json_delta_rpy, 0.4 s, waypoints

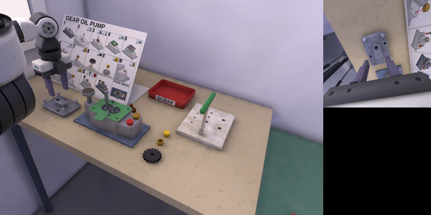R 566 281 87, 0 0 -100, 100 -6 0, 46. Base. Camera 124 -336 517, 74 34 -58, 46 -88 7

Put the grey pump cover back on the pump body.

{"arm": {"position": {"x": 4.6, "y": 9.7, "z": -60.9}, "rotation": {"roll": 0.3, "pitch": 0.1, "yaw": 3.9}}}
